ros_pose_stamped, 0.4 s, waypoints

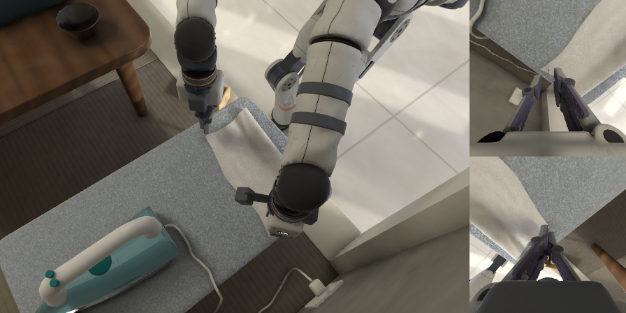R 520 76 252, 1 6 -100, 72 -70 -4, 0. L 540 350 259, -5 -4 -100, -76 -64 6, 22. Camera 725 422 879, -30 -34 -89, -80 60 4
right_pose: {position: {x: 0.5198, y: 0.0758, z: 0.2523}, orientation: {x: -0.921, y: -0.388, z: -0.016, w: 0.026}}
right_gripper: {position: 0.0000}
left_pose: {position: {x: 0.5399, y: 0.3495, z: 0.2588}, orientation: {x: 0.907, y: -0.421, z: -0.012, w: 0.028}}
left_gripper: {position: 0.0222}

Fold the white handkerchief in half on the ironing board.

right_pose: {position: {x: 0.5200, y: 0.0760, z: 0.2521}, orientation: {x: -0.921, y: -0.388, z: -0.016, w: 0.026}}
left_pose: {position: {x: 0.5398, y: 0.3496, z: 0.2744}, orientation: {x: 0.907, y: -0.420, z: -0.015, w: 0.034}}
left_gripper: {position: 0.0252}
